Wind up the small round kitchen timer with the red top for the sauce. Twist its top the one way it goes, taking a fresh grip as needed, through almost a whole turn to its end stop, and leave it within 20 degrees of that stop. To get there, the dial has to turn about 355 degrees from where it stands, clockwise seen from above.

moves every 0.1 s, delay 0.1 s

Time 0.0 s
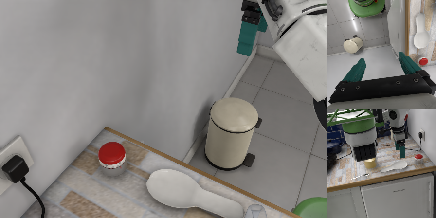C545 R549591389500600500450500413094e562563314

hold
R499503499500497500500e504496498
R497507498500493500500e510488494
R489518495500484500500e518482489
R479530490500474500500e522478487
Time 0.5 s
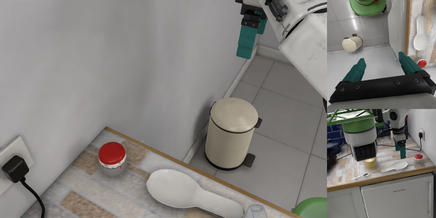C545 R548594389500600500457500410094e564561313

R470537485500467500500
R464537481500465501500
R459535479500464501500e507511497
R456531478500463500500e501507500
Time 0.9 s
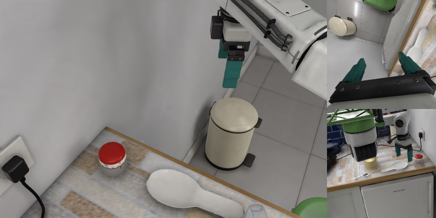C545 R535609382500600500502500400094e571560310

R454527477500463500500e496510502
R452525477500464501500e492513504
R450521476500464501500
R449518476500463501500
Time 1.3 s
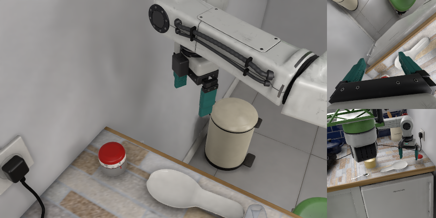C545 R515620373500600500553500415094e570563310

R449517476500463501500
R449516476500464501500e481509512
R449515475500464501500e478507514
R449515475500464501500e476510517
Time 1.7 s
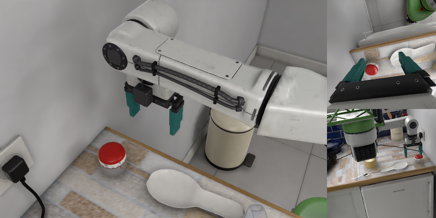C545 R494627362500600500588500453094e563568314

R455515478500467501500e477514518
R463514483500471501500
R475512489500479500500
R486507494500488501500
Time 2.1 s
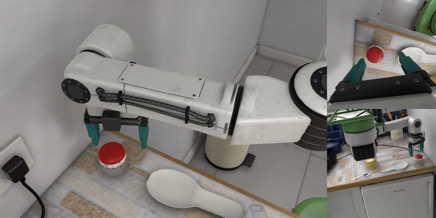C545 R477634353500600500600500497094e554572321

R494503498500495501500
hold
hold
hold
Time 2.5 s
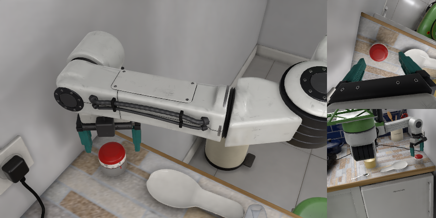C545 R474635352500600500600500504094e552574323

hold
R498500503500499500493
R495501505
R495507505
R496513503
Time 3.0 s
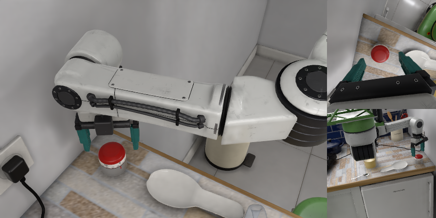C545 R473636354500600500600500505094e551574324

R498517501
R499517501
R500515500
R500512500
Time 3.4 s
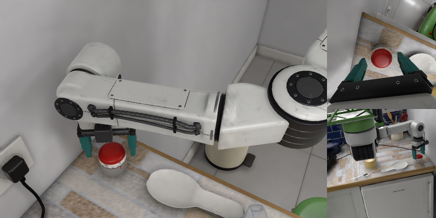C545 R472643354500600500600500505087e550578326

R500508500
R500504500
R500501500
hold
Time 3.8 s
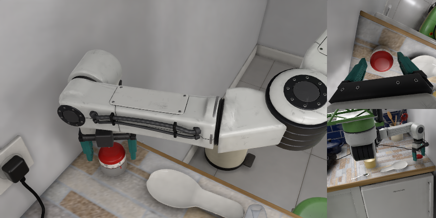C545 R472646354500600500600500504087e550580327

hold
R500499500500500500460
R501499500500500500460
R501499499500500500460
hold
R500500500500500500460
R500500501500500500460
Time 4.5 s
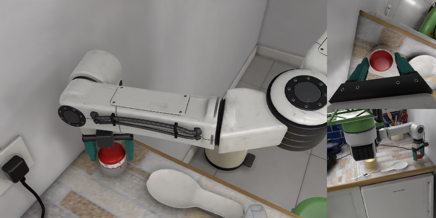C545 R473646354500600500600500505069e550580326

R500500500500501500460
R500500500500501500490
R500502500500501500490
R500505500500502500490
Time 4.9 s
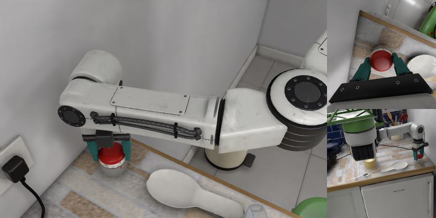C545 R472646354500600500600500504061e550580326

R500507501500509500500e499499500
R500507501500519500500
R500507501500532500500
R500507501500543500500
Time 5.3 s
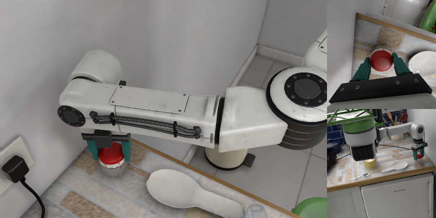C545 R472646354500600500600500490061e550579326

R500507501500550500500e499498500
R500507501500553500500e499496500
R500507501500554500500e499498500
R500507501500553500500e499499501
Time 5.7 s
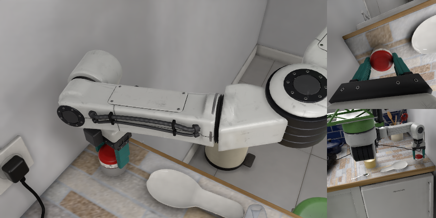C545 R472646354500600500572500430061e549577326

R500507501500553501500e500500500
R500507501500553501500
R500507501500553500500
R500507501500553500500e499499500
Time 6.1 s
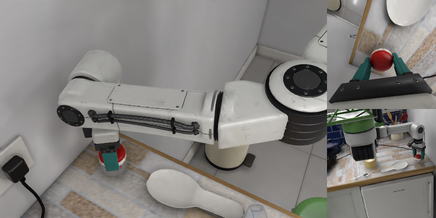C545 R472646354500600500504500400061e549575326

R500507501500553501500e500498500
R500507501500554500500e500499500
R500507501500554500500e500501501
R500507501500553500500e500502500
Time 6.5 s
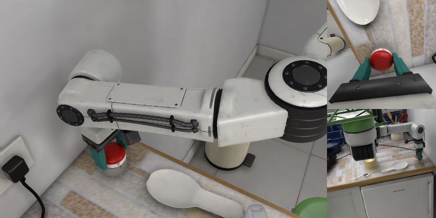C545 R472646354501600500434500425061e548573326

R500507501500553500500e500501500
R500507501500553500500e500501500
R500507501501553500500e500500501
R500507501501553500500e500501501
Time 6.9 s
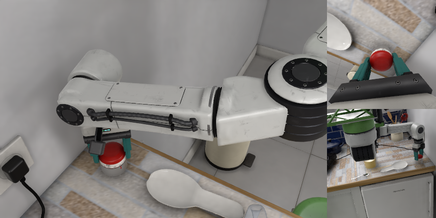C545 R472646354500600500400500491061e548573326

R500507501500553500500e500501501
R500507501501553500500e500502500
R500507501501548500500e500502500
R500507501500539500500
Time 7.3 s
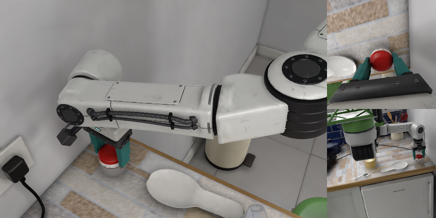C545 R472646354500600500422500562061e548571326

R500505501501528500500
R500502501500516500500
R500501501500507500500
hold
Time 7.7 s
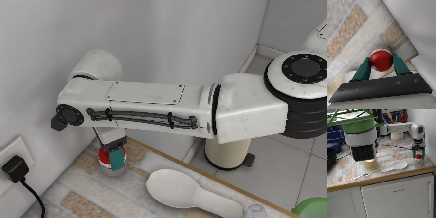C545 R472646354500600499454500589061e548571326

R501501500
hold
hold
R501500500500500500514
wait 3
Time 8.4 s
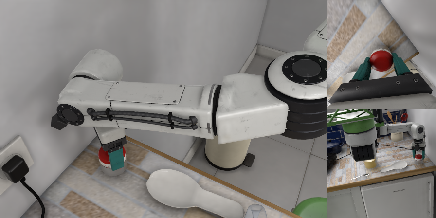C545 R472646354500600500456500590061e548571325

hold
hold
R500499500500493500500
R500499500500481500500
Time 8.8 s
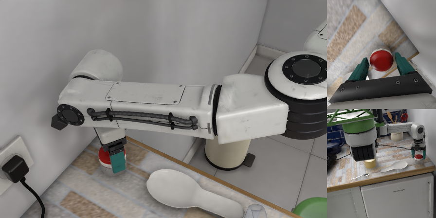C545 R472646354500600500456500590075e548571325

R500500500500467500500e499500501
R500500500500453500500e500500501
R500500500500445500500e500501500
R500500501500443500500e500503500
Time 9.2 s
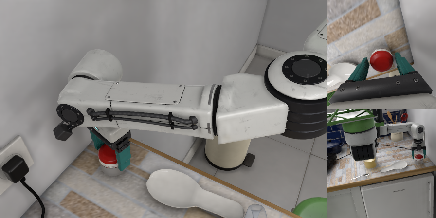C545 R472646354500600500421500562075e548571326

R500500500500443500500e500503500
R500499500500443500500e501502500
R501500500500443500500e501503500
R500500500500443500500e501503500
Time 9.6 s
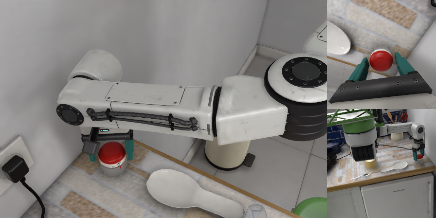C545 R472646354500600500401500484075e548572326

R500499500500451500500e501502500
R500500500500465500500e501501500
R500499500500479500500
hold
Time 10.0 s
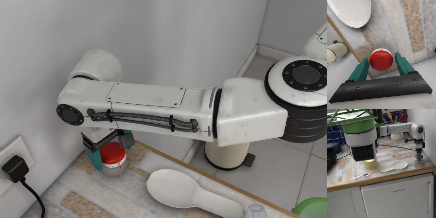C545 R472646354500600500434500425075e549573326

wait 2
R501500500500500500460
R501500500500500500460
R500500500500500500460
hold
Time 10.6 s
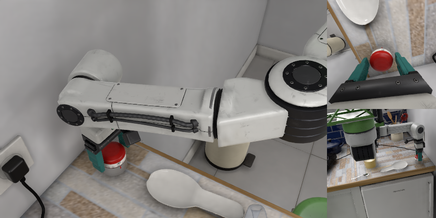C545 R472646354500600500441500420075e549574326

R500500501500500500460
R500500500500500500460
R500500500500500500490
R501500500500500500490
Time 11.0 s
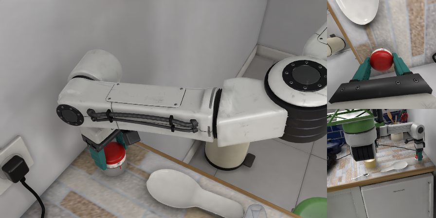C545 R472646354500600500441500420060e549574326

R501502500500501500490
R500505500500503500500
R500507500500510500500
R500507500500521500500
R500507500500534500500
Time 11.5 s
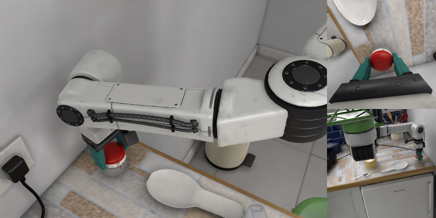C545 R472646354500600500436500423060e549574326

R500507500500547500500e500500500
R500507500500555500500e499498500
R500507500500558500500e500499500
R500507500500558500500e500501501
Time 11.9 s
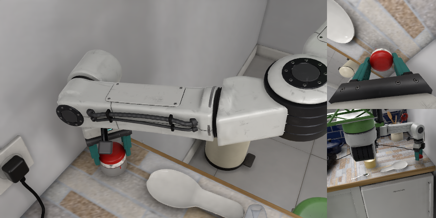C545 R472646354500600500403500475060e548573326

R500507500500558500500e500501501
R500507500500556500500e501501500
R501507500500551500500e500501500
R501506500500542500500e500501500
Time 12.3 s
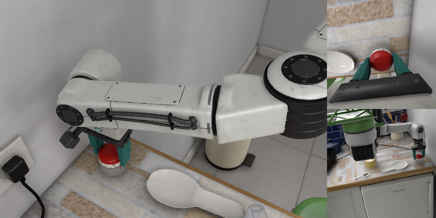C545 R472646354500600500416500554060e548571326

R501504500500531500500
R501503500500520500500
R501501500500511500500
R500501500500506500500
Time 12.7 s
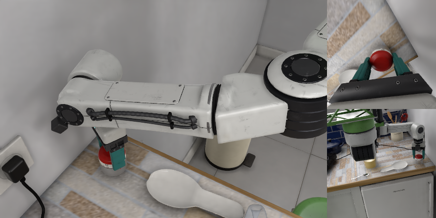C545 R472646354500600500449500586060e548571326

R500501500
hold
hold
R500501500500500500534
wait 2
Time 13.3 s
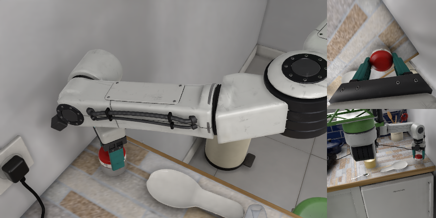C545 R472646354500600500453500588060e548571326

hold
hold
hold
hold
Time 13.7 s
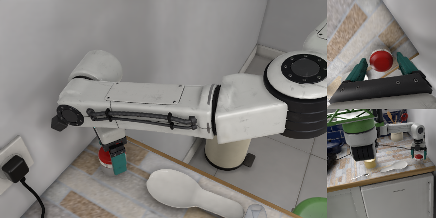C545 R472646354500600500453500588088e548571326

hold
R500496500
R500490500
R501480500
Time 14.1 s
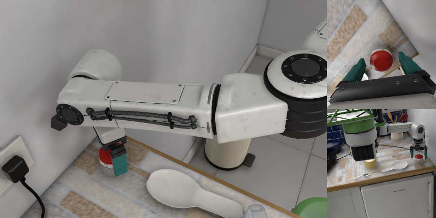C545 R472645354500600500453500588094e548571326

R501467500e503494496
R501458501e504498497
R501456500e502500498
R500462500e501497499
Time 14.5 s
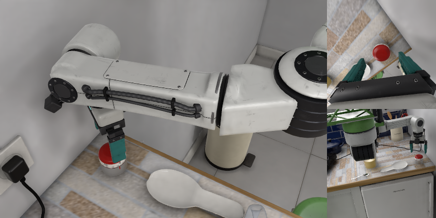C545 R472631354500600500453500588094e549569324

R500474500e498498501
R499484500e499499501
R500495500
hold
